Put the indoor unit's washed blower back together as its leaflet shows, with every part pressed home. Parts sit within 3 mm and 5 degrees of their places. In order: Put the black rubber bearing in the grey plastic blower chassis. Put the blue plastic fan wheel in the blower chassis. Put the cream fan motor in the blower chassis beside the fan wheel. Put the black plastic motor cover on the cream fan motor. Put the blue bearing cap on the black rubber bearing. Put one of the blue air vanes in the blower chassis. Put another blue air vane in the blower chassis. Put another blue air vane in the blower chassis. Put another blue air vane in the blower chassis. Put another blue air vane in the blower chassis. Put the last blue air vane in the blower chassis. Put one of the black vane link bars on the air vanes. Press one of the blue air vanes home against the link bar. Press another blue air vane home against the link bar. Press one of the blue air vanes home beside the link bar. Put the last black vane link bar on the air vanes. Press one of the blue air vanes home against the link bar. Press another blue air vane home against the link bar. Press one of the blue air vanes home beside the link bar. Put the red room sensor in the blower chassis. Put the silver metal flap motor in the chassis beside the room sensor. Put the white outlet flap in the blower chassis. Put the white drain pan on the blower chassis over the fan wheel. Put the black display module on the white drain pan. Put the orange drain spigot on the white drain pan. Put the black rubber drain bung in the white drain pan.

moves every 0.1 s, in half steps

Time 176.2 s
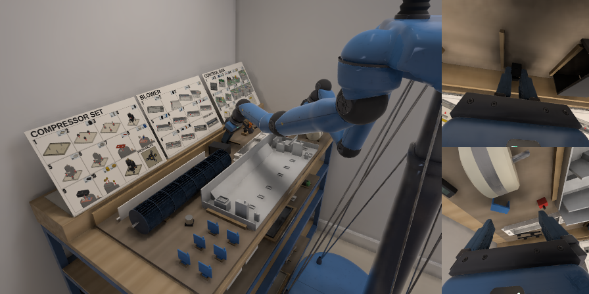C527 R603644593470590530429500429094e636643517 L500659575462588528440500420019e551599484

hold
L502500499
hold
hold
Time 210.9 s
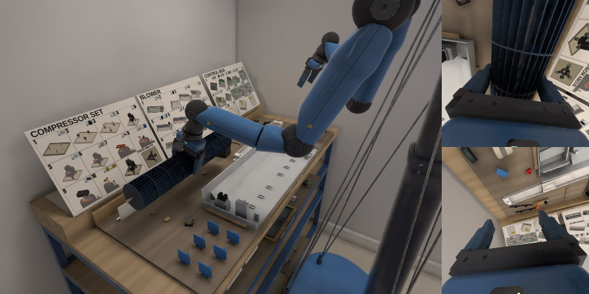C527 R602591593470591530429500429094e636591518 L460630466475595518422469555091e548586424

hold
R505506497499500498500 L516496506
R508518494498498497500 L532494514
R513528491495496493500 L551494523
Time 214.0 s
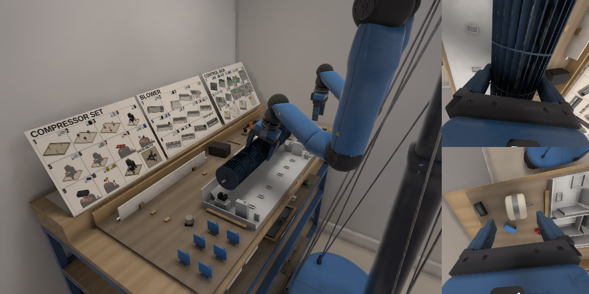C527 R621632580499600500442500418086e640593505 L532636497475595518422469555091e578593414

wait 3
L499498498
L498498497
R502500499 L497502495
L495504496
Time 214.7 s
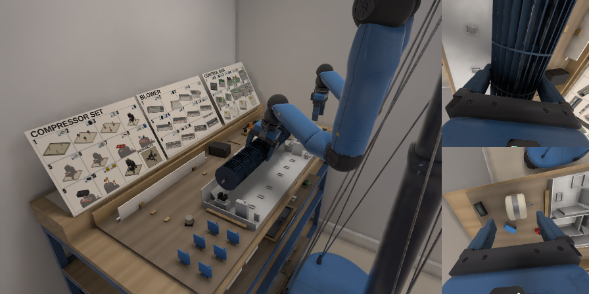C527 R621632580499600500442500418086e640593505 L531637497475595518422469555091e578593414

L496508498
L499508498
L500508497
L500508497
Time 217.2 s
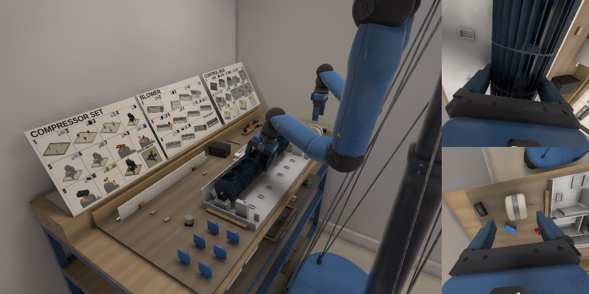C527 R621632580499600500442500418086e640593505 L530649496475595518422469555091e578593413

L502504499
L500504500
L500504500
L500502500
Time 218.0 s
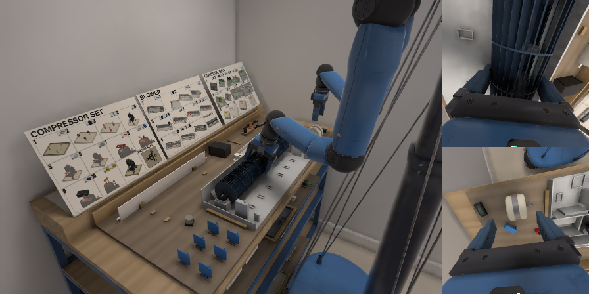C527 R621632580499600500442500418086e640593505 L530652496475595518422469555091e578593413

L501502502
L501504502
L501506502
L500498500
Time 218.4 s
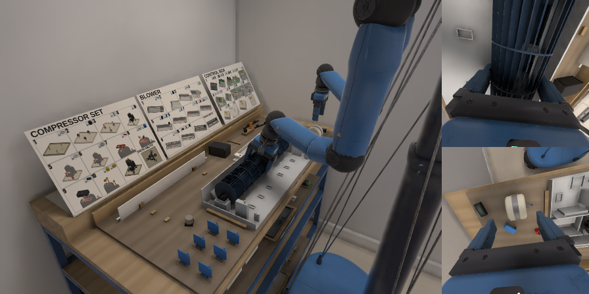C527 R621632580499600500442500418086e640593505 L530652496475595519423468555091e578593413

hold
hold
hold
hold
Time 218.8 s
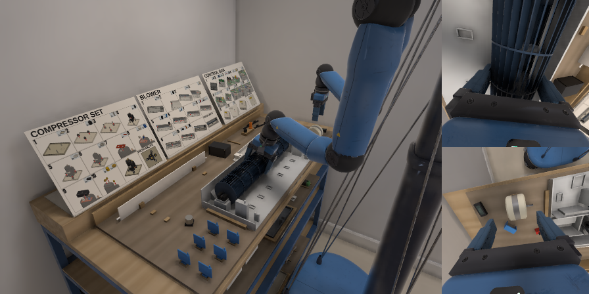C527 R621632580499600500442500418086e640593505 L530652497475595518422469555091e578593413

hold
L501500502
L501504502
L500508500
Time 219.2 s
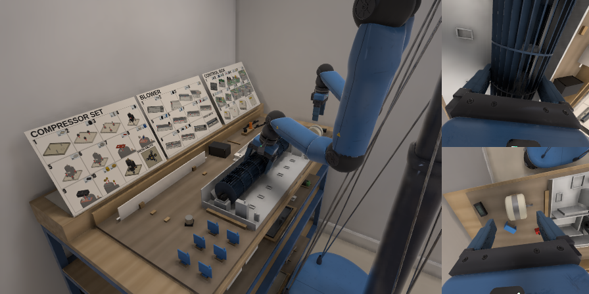C527 R621632580499600500442500418086e640593505 L530652497475595519423469555091e578593413

L500510500
hold
hold
hold
L500512500
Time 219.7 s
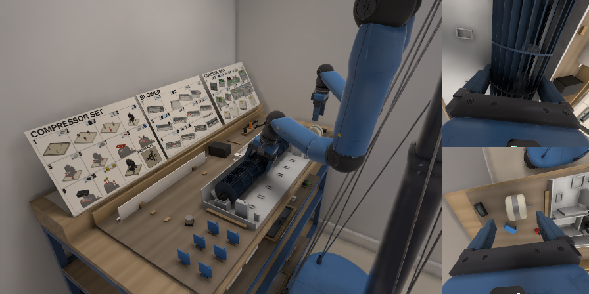C527 R621632580499600500442500418086e640593505 L530652497474595519423468555091e578593413

hold
hold
hold
L500508500
L500506500499500498514
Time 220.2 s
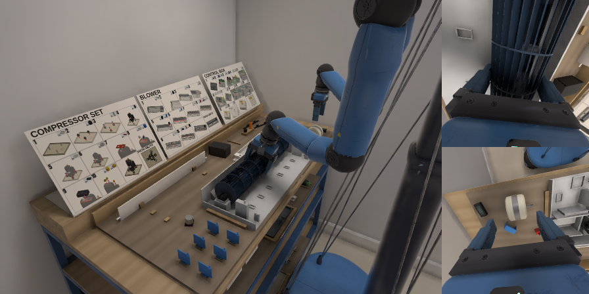C527 R621632580499600500442500418086e640593505 L530652497475595519423468555091e578593413

hold
L500504500
L500504500
hold
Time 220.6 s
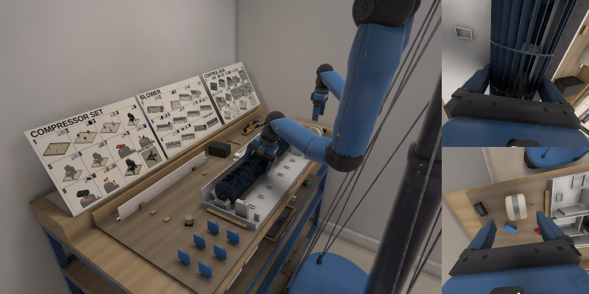C527 R621632580499600500442500418086e640593505 L530653497475595518422469555094e578593413

hold
hold
hold
R500502500 L500496497
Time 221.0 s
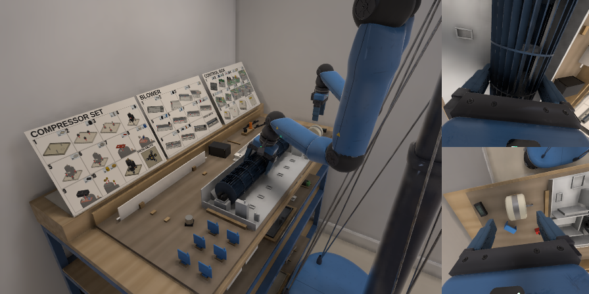C527 R621632580499600500442500418086e640593505 L530652497475595519422469555094e578593413

R500506500 L502490496
R499508498 L505486497
R499508498 L506484498
R500508500 L506482498
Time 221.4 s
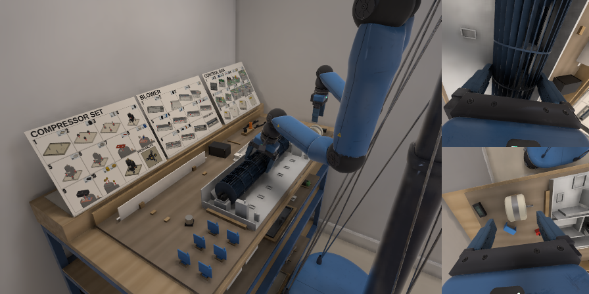C527 R621634580499600500442500418086e640593504 L531649496475595519422469555094e578593412

R500510500 L505480497
R500510500 L507466495
R499510498 L513452494
R499508498 L514442492
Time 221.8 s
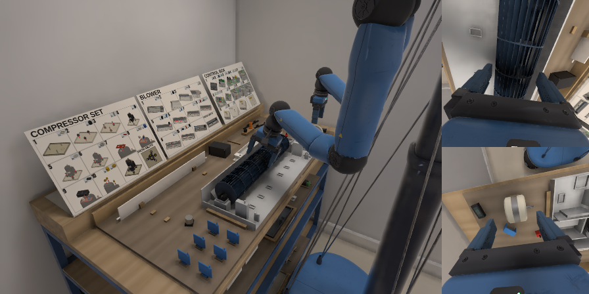C527 R621636580499600500442500418086e640593504 L534641495475595519422469555094e579593411

R499508498 L511438492497502500500
R500510500 L501442502496510501500
R500512503 L489448515493520500500
R500510503 L475456530492528499500
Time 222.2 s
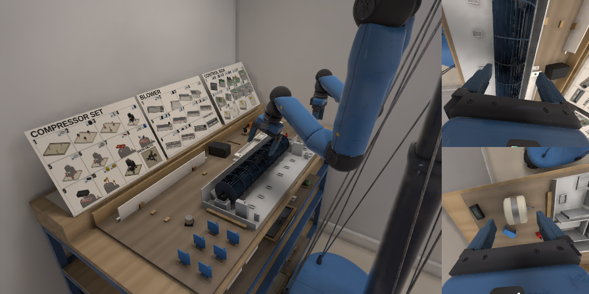C527 R621639580499600500442500418086e640593504 L533628496477596518429471564094e578593414

R500508500 L465462540489534498500
R499510498 L461466542487536499500
R499510498 L462466544487534499500
R500508500 L462464544490534500500
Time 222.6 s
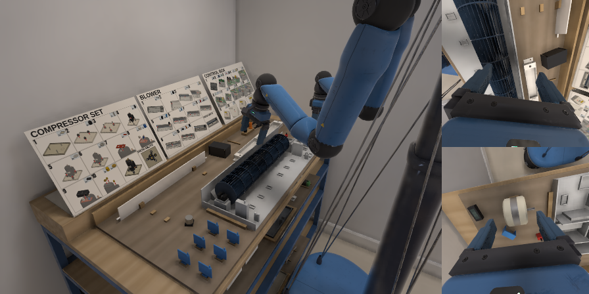C527 R620641580499600500442500418086e640593503 L525621505482597515446478581094e570591429

R500508500 L461460545490536500500
R500508500 L461462545487536499500
R498510501 L462464547487534499500
R498510501 L465468544492534499500
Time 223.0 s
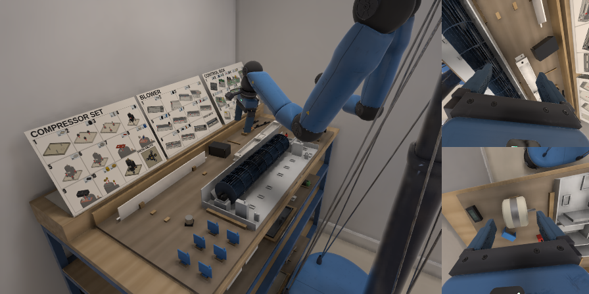C527 R620643580499600500442500418086e640593503 L516612516486599510474487596094e561585444

R500510500 L469470542493536497500
R500510497 L473474539493536497500
R500510497 L477476536494536495497
R500508497 L477476536494536495500
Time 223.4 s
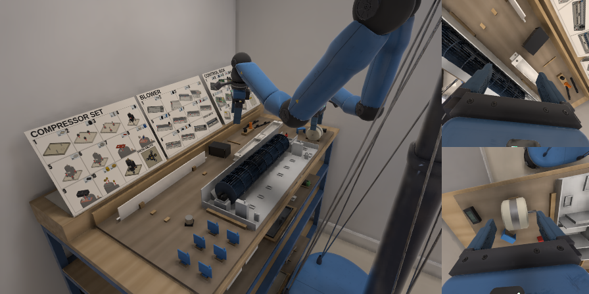C527 R620645580499600500442500418086e640593503 L509607525492599507501493600094e553577455

R500508500 L472476537493536497496
R500510500 L472476537492536496506
R499510498 L474476536494534495500
R499510498 L473478534495534496500
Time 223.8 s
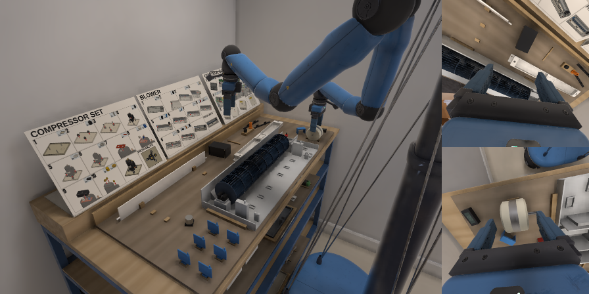C527 R620648580499600500442500418086e640593502 L503602533497600503528498596090e546567465

R499508498 L476480532495534496500
R499506498 L481482528495530496500
L485486520496522498500
L493492510499512498503
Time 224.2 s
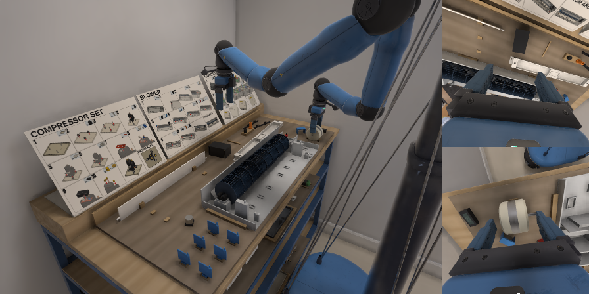C527 R620649580499600500442500418086e640593502 L499598538500600500547500588093e541557472

R502500499
L500498500500500500495
hold
hold
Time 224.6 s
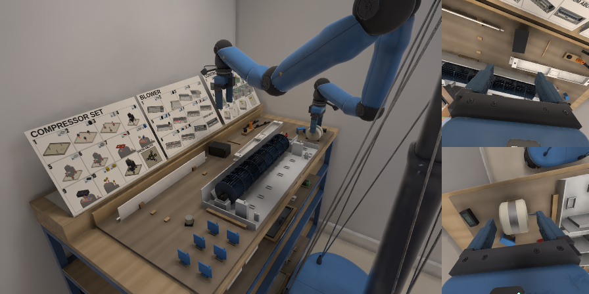C527 R620649579499600500442500418086e640593502 L499598538501600499547500588088e540556472

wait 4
R497500500
hold
hold
hold
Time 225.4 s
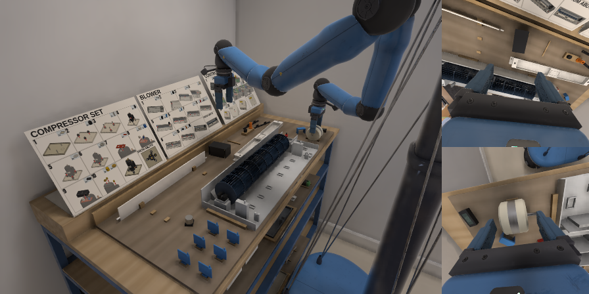C527 R620649579499600500442500418086e640593502 L499598538501600500547500588088e540556472

R500498500500502500460
R500498500500502500460
R500500500500500500460
R502500499500500500460
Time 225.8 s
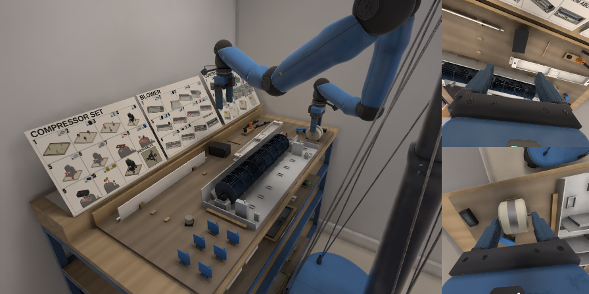C527 R620649580499600500442500419059e640593502 L499598538501600500547500588088e540556472

R502500499500500500460
R499500498499500498460
R499500498499500498490 L499500498
R500500497500498500490
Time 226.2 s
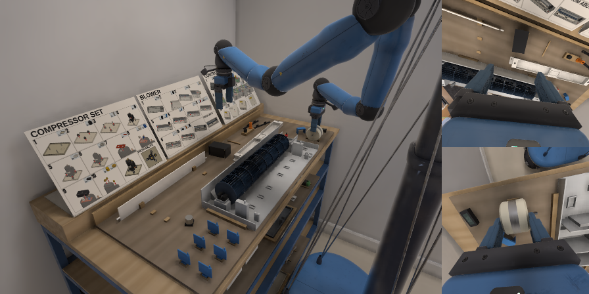C527 R620649580500600500442500419054e640593503 L499598538501600500547500588088e540556472

R500500497500498500490
R500500497500500500500
hold
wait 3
R499488498
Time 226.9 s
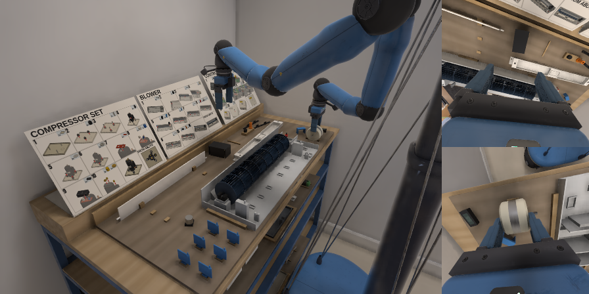C527 R620649580500600500442500419054e640593502 L499598538501600499547500588088e540556472

R497474500
R497454502
R496442501
R493436500
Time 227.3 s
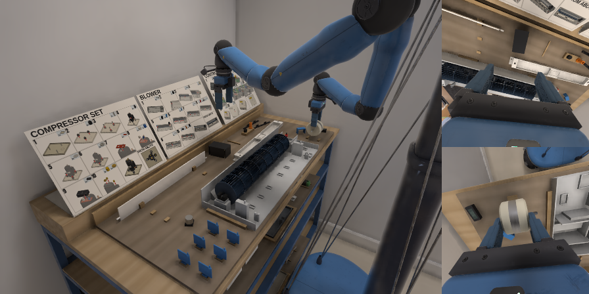C527 R619640580500600500442500419054e640593503 L499598539501600499547500588088e540556472

R488442496
R469460488
R452478478
R444488476
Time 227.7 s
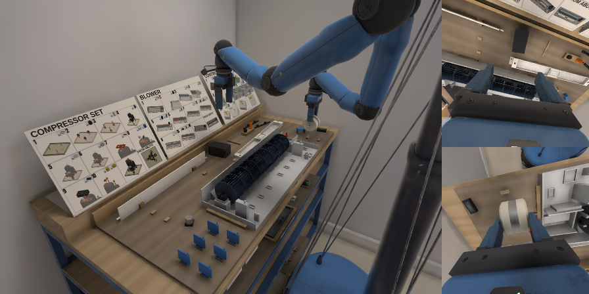C527 R611633577500600500442500419054e639593504 L499598539501600499547500588088e540556472

R442494477
R443494475
R444492473
R444492473
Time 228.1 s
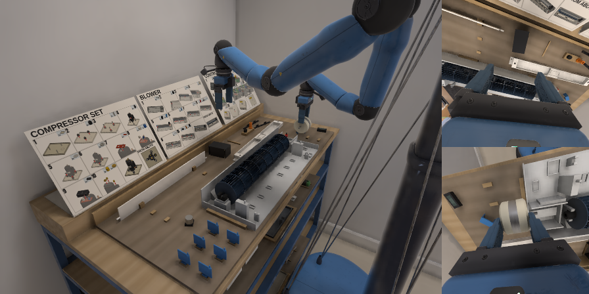C527 R598633571500600500442500419054e638593504 L499598539501600499547500588088e540556472

R443492472
R441490473
R441488476
R444490476
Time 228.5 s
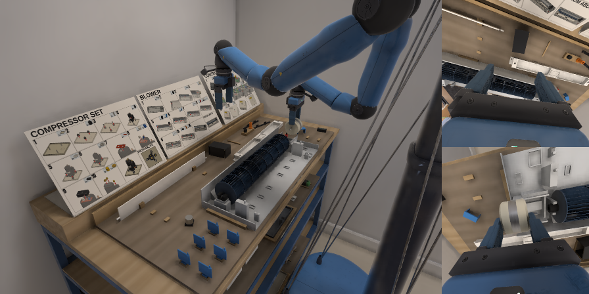C527 R587632566500600500442500419054e635593506 L499598539501600499547500588088e540556472

R447492477
R465496485
R488502494
R499502496
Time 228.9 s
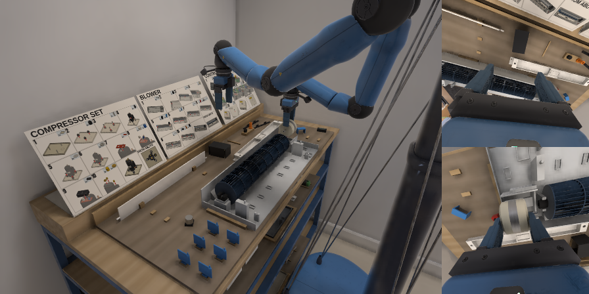C527 R579633563500600500442500419054e633592507 L499599538501600499547500588088e540556472

hold
R502494499
hold
hold
hold
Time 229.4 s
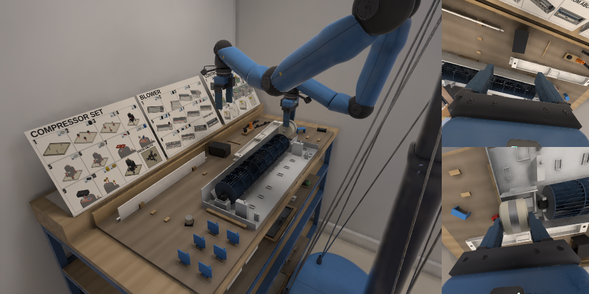C527 R579633563500600500442500419054e633592507 L499598539501600499547500588088e540556472

R502498499
R500502497
R500504497
R500504497
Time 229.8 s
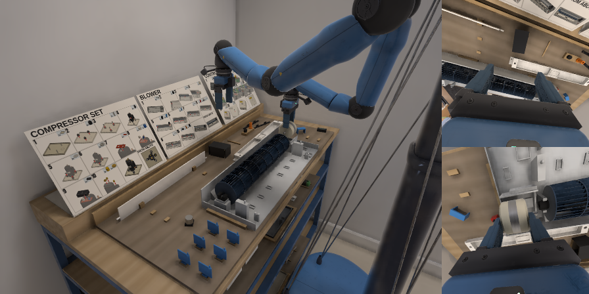C527 R579635563500600500442500419054e633592507 L499598539501600499547500588088e540556472

R502506499
R502506499
R502504499
R502502499
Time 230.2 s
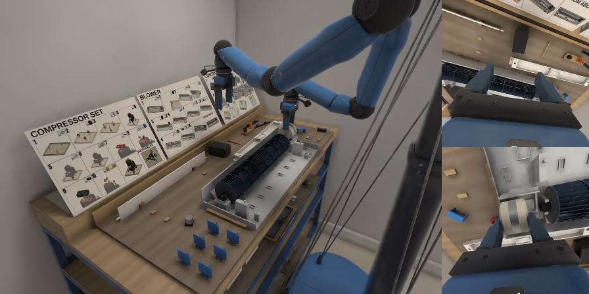C527 R579638563500600500442500419054e634593506 L499598539501600499547500588088e540556472

R502504499
R500506497
R500504497
R502504499
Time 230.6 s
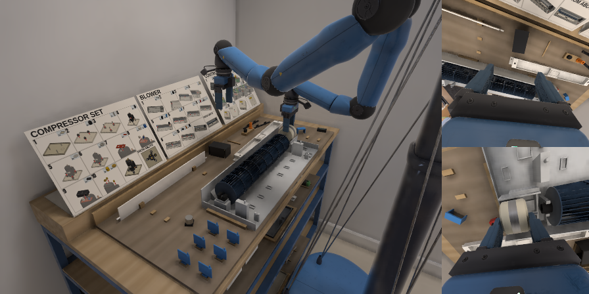C527 R579640563500600500442500419054e634593506 L499598539501600499547500588088e540556472

R502504499
R502504499
R500500500
R500498500
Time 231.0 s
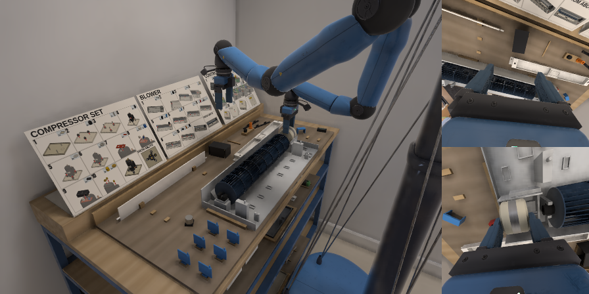C527 R579642563500600500442500419054e634593506 L499598539501600499547500588088e540556472

R499498498
R499500498
R500500500
R500500500
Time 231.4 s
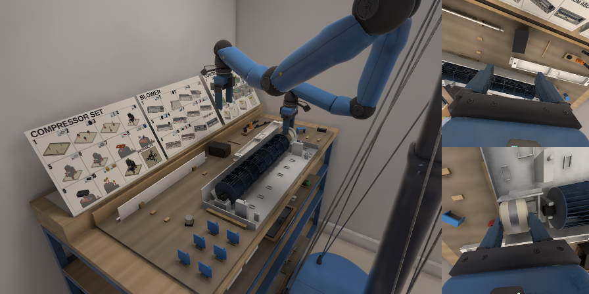C527 R579643563500600500442500419054e634593506 L499598538501600499547500588088e540556472

R500500500
R500502500
R500502500
R500494500
